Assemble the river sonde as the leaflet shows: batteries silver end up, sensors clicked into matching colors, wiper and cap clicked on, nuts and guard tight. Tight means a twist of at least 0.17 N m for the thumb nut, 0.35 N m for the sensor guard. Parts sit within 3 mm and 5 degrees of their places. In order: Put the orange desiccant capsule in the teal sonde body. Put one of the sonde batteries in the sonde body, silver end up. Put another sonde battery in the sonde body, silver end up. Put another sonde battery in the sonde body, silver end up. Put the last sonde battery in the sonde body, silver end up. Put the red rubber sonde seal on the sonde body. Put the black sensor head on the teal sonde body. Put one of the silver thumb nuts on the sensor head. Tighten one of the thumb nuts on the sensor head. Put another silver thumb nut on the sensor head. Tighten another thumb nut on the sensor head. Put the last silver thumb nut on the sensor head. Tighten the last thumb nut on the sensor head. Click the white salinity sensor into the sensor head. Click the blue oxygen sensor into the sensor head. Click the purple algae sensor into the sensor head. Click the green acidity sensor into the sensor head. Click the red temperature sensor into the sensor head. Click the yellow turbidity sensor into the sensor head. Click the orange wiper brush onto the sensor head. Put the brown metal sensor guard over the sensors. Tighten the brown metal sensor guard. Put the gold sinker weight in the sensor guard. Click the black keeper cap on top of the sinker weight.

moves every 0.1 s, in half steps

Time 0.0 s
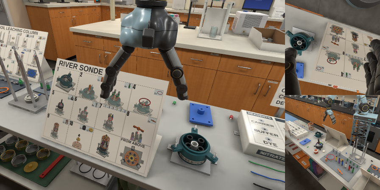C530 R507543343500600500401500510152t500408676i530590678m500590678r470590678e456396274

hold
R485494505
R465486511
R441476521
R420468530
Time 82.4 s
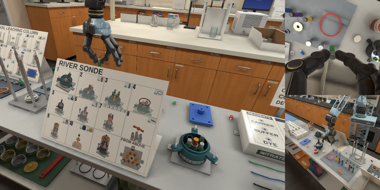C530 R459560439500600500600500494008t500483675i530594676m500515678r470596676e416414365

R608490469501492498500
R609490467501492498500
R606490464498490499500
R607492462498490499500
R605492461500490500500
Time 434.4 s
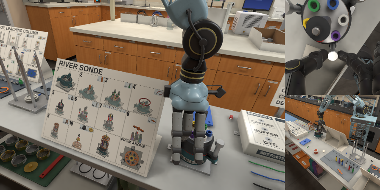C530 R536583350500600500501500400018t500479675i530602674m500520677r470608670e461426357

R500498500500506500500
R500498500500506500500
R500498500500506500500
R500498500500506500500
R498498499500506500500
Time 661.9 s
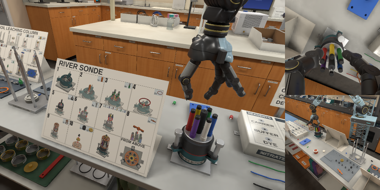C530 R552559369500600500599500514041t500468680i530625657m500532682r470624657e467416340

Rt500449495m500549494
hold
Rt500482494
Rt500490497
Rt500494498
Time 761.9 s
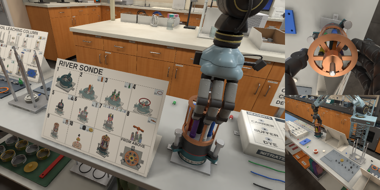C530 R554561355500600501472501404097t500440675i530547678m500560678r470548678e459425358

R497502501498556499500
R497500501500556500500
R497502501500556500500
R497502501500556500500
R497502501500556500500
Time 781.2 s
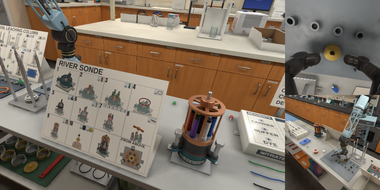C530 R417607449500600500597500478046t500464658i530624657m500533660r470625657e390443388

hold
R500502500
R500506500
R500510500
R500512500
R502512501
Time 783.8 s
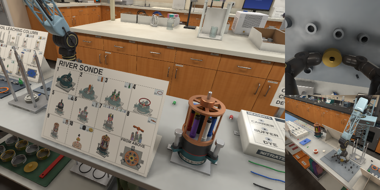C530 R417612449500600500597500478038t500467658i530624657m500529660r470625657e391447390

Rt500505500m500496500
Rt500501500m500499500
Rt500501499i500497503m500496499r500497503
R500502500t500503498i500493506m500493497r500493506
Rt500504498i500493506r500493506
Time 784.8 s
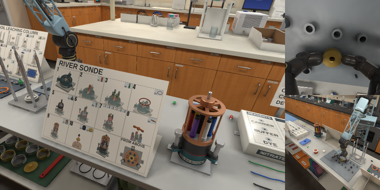C530 R418612449501600500597499477035t500469657i530617663m500527659r470617663e390447390

R496504500
Ri500492506r500492506
hold
hold
Rt500506498m500491497
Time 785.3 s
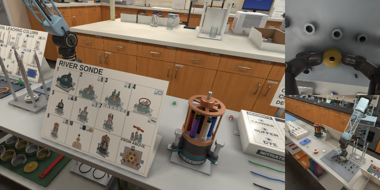C530 R418612449502600500597498478035t500469657i530616664m500527659r470616664e389447390

R496504500t500508498m500488496
R496502500m500488495r500492506
R496500500t500508497i500492506m500487495
R496496500500500506500
R497494501
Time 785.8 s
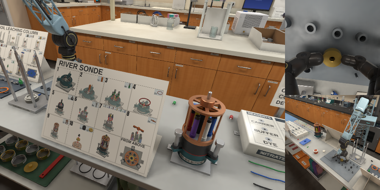C530 R418612449501600500597499478034t500470658i530614666m500527659r470614666e389447390

R498492499501500507500r500494504
R498490499
R500492500
R500494500500500504500r500496503
Rr500495503
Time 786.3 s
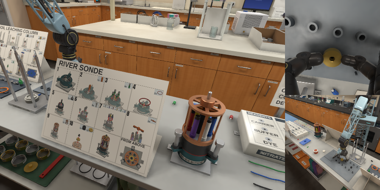C530 R417610449498600500597502478034t500470658i530609670m500527659r470608670e392445389

Rr500497502
hold
hold
hold
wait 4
R500492500
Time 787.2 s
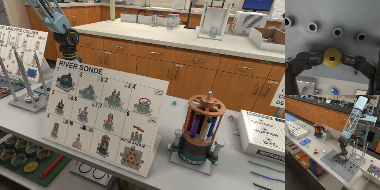C530 R417609449498600500597502478034t500470658i530608670m500527659r470607671e392445389

R502484501
R504474502
R506470500
R506466502
R506464502
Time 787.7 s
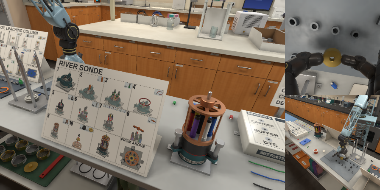C530 R419602450498600500597502478034t500470658i530608670m500527659r470606671e392440387

R506464502
R504466502
R506466502
R506468500
R506474500
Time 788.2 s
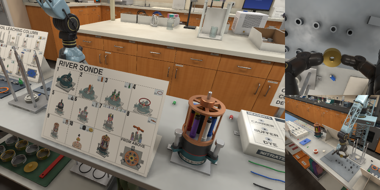C530 R420594450498600500597502478034t500470658i530608670m500527659r470606671e392435383

R503482499
R502490501
hold
R500500500
hold
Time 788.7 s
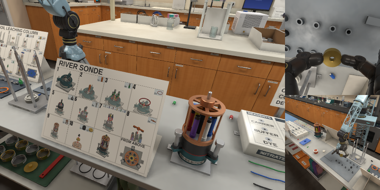C530 R420592450498600500597502478034t500470658i530608670m500527659r470606671e392433382

hold
hold
R515492495
R532486490
R554478484
R565472479500498500500
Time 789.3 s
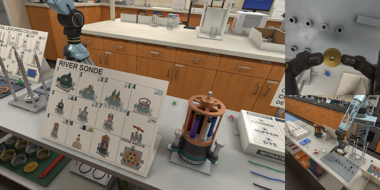C530 R428589448498600500597502478034t500470658i530608670m500527659r470606671e396431381

R569470479
R568470478
R568470478498500499500
R568468478
R568470478
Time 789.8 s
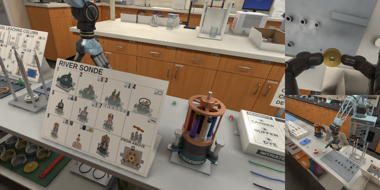C530 R444582443498600500598502479034t500470658i530608670m500527659r470606671e405426377

R570470477
R570468477
R570468477499498497500
R569470479
R569472479
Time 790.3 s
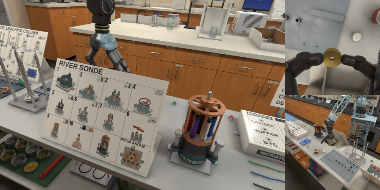C530 R464573436499600500598501480034t500470658i530608670m500527659r470606671e414421373

R572470478
R570470477
R570470477
R569470479
R569468479500498500500
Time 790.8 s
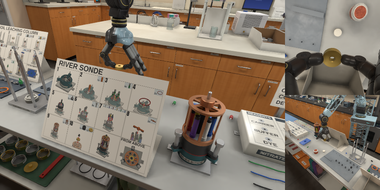C530 R483566430499600500598501480034t500470658i530608670m500527659r470606671e424419368

R568468478
R566470477
R568472476501500498500
R567472474
R566470471
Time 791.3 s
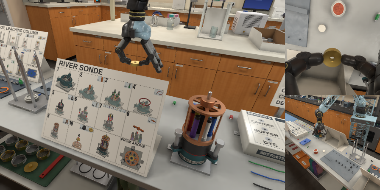C530 R500558424500600500598500480034t500470658i530608670m500527659r470606671e432417364

R565472469
R566476467
R563478463
R562478461
R560478460498498499500
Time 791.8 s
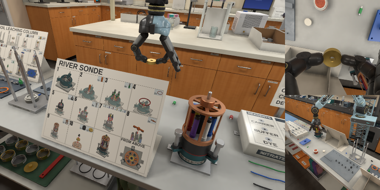C530 R517552415500600500598500481034t500470658i530608670m500527659r470606671e440415359

R559480457
R556482454
R554482453
R554484453
R554484453
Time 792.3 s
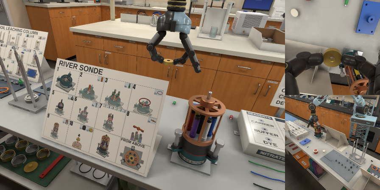C530 R532548403500600499598500481034t500470658i530608670m500527659r470606671e448414354

R552484452
R552484452
R555486451
R555486451
R551484450
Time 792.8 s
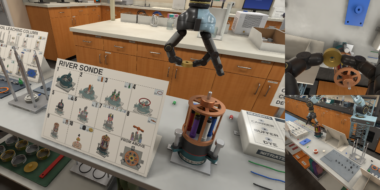C530 R546544390500600499598500481034t500470658i530608670m500527659r470606671e455414349

R547484448
R541486448
R536490446
R526490442
R516492440
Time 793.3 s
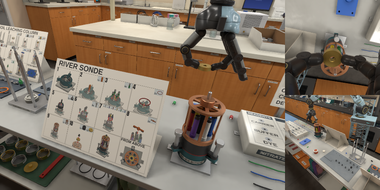C530 R555541376500600499598500481034t500470658i530608670m500527659r470606671e461413343

R509494441
R501496444
R495498444
R493498445
R493502449
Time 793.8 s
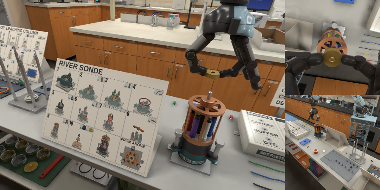C530 R555541362500600500598500481034t500470658i530608670m500527659r470606671e461409336

R493506454
R496512468
R499518482
R500522496
R498522499
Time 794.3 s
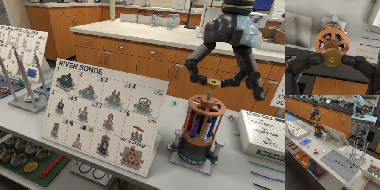C530 R554545355500600499598500481034t500470658i530608670m500527659r470606671e462408334

R498514499
R501510498
hold
R500502500
hold
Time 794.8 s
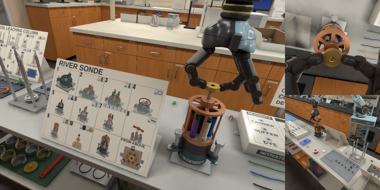C530 R554547355500600499598500481034t500470658i530608670m500527659r470606671e463409334

hold
hold
R499500497
R497502497
R496504498
R498506499
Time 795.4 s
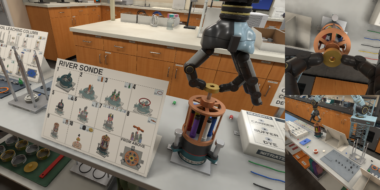C530 R554548355500600499598500481034t500470658i530608670m500527659r470606671e463409334

R498506499
R500506500
R500504500
R500504500
R500506500
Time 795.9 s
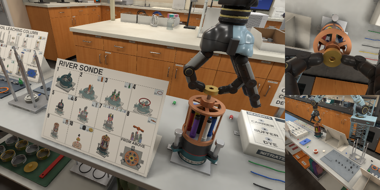C530 R554550355500600499598500481034t500470658i530608670m500527659r470606671e464410335

R500506500
R500508500
R500508500
R498508499
R498508499
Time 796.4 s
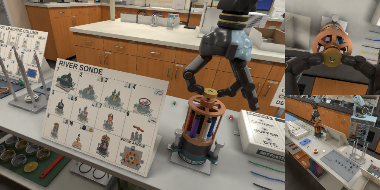C530 R554552355500600499598500481034t500470658i530608670m500527659r470606671e465411335

R500508500
R500508500
R500510500
R498510499
R500510500
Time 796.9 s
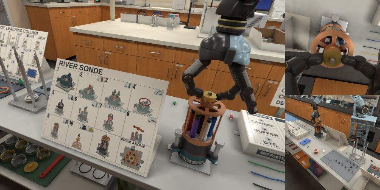C530 R554555355500600499598500481034t500470658i530608670m500527659r470606671e466412336

R499508502
hold
R500498500
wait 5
Rt500505498m500492497
Rt500501500m500498500
Rt500499500m500501500
hold
Rt500499500
Rt500499500m500501500
Rt500495500m500504500
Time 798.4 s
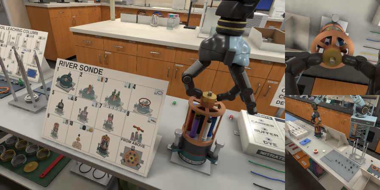C530 R554555355500600499598500481038t500468658i530608670m500529660r470606671e466412336

Rt500494500i500507495m500506500r500508494
Rr500510493
Rt500499500i500513490m500502500r500511492
Rr500510492
R500492500i500508493
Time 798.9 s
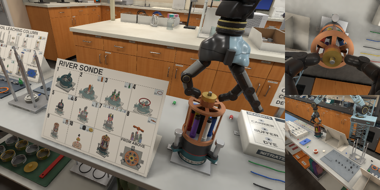C530 R554555355500600499598500481048t500463658i530619662m500534660r470618663e466412336

R498484499i500505495r500505496
R498476499r500505496
R498472499502500501500i500505496r500505496
R500470500i500503497
R501472498i500503497
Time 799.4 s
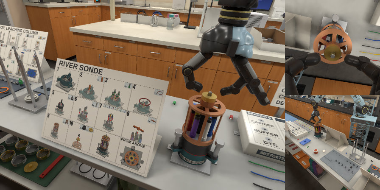C530 R554549355500600500598500481047t500464658i530621660m500534660r470624658e464409334

R500478500i500505496
R500486500i500505496
R500494500
hold
hold
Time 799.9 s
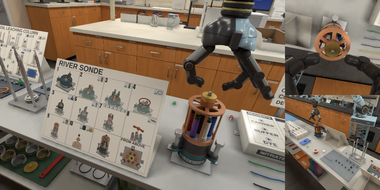C530 R554546355500600500598500481047t500464658i530624658m500534660r470624657e462408333

R502492510t500502500m500497500
R507484525t500504500m500495500
R510480548500502500500m500495500
R512484566t500504500m500495500
R511492583500502500500t500506500m500495500
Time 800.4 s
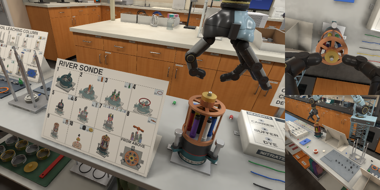C530 R556542363500600500598500480038t500467658i530624657m500529660r470624657e462410337

R508500590500504500500t500502500i500499501m500498499r500499501
R491508594501506498500i500500499m500499500r500500499
R471514590t500502500m500499500
R448518583501504498500t500500499i500499500m500497500r500499500
R434520576500504500500t500501500i500501499m500499500r500501499
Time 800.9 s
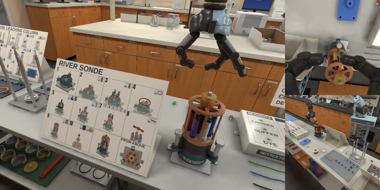C530 R551545387500600500597500477031t500471658i530624657m500525660r470624657e459416348

R423522572500504500500i500501500m500499500r500501500
R420522568500504500500t500502501m500501501
R420522567500504500500
R420522568500504500500t500501500m500501500
R418524568502504501500
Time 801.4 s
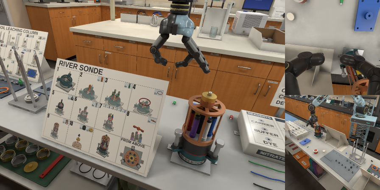C530 R533550403500600499596500473030t500472658i530625657m500525660r470625657e448416356

R416522567502504501500
R416522562500504500500
R413524559500504500500
R408526555
R406526550500502500500
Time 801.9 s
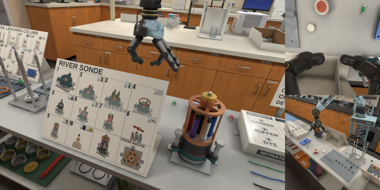C530 R508557421500600500595500469030t500472658i530625657m500526660r470625657e436417363

R405526545500502500500
R403528540500502500500
R403528535502502501500
R403528535502502501500
R402528533500502500500
